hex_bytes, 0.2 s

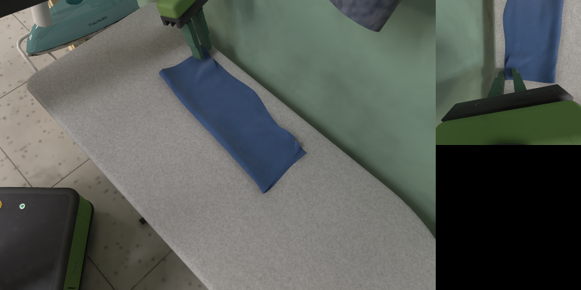R -8 561 505, 28 94 -18, -55 1 -84, 22. Camera 1462, 5 90 43, 100 -5 0

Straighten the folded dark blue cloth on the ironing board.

8518197C38318DB7EECD7
